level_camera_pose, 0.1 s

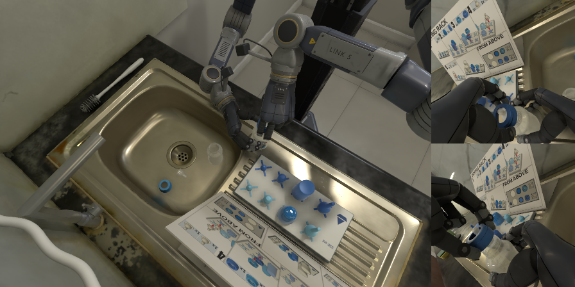R 116 623 306, 91 26 -33, -34 0 -94, 46, tips 16 16 124, 20 77 126, 4 78 126, -12 79 122, -29 74 109. L 112 563 306, 0 100 0, 20 0 98, 37, tips 14 -19 124, 24 -70 126, 6 -71 126, -10 -43 55, -22 -42 51. Base. Camera 835, -3 91 41, 100 4 0
R529656326591526467466500406046t500500500i500500500m500500500r500500500l500500500 L528641327500600500520500598037t500500500i500500500m500500500r500500500l500500500 B500500500

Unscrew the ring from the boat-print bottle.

R529656326591526467466500406031t500515498i500493499m500495499r500498500l500499500 L528640326500600500523500597021t500486498i499506499m500508498l501500500
